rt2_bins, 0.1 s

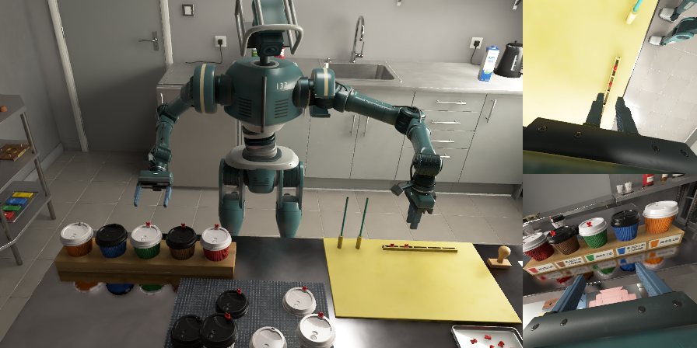R 362 -371 84, 93 0 -37, 0 -100 0, 89. L 476 474 124, 0 0 -100, -100 -4 0, 22. Base. Camera 1491 6 898, -85 0 -52, -2 100 3

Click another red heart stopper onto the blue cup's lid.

0 128 128 128 128 128 128 50 127 129 117 128 128 127 204 128 128 128
